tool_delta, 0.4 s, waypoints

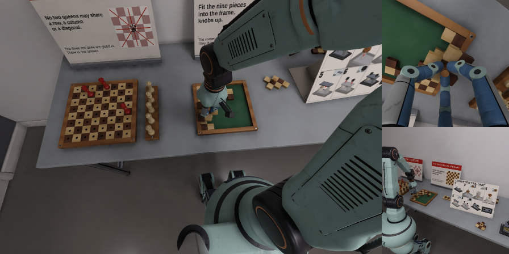R 64 537 279, -1 100 0, -100 -1 -2, 10, tips 0 -12 146, 10 6 146, -13 7 146. Base. Head -5 69. Camera 627, 0 93 36, 100 0 0

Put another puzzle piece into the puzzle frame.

R489462523501500499490t500509496i487494493m513493493 B500500500
